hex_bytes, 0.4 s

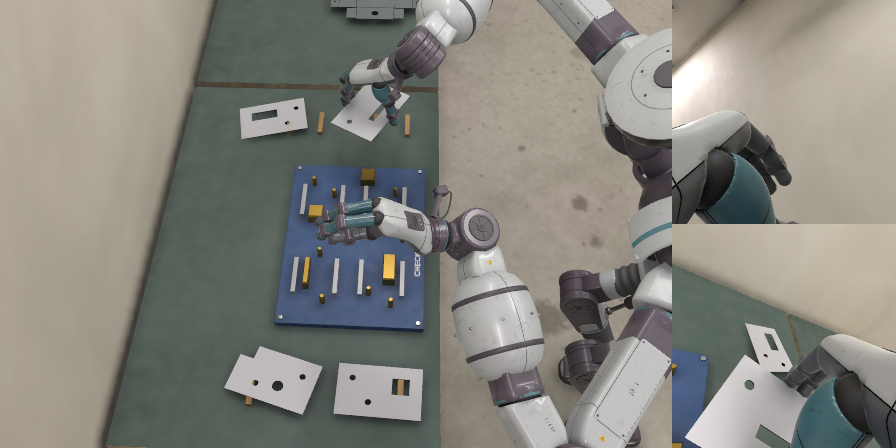R 32 1329 1327, 3 100 7, -82 -2 57, 106, tips 21 -4 154, 30 122 155, 6 122 154. L -47 1131 830, -95 31 -3, 30 92 26, 42, tips 22 -27 153, 30 -89 154, 6 -90 154. Base. Camera 2342, -3 80 60, 100 4 0

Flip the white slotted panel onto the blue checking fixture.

C4D73F4EC7D082B28F3D1800800800800800800800800800B48A2A61FA38C42A2EA5C800800800800800800800800800800800800
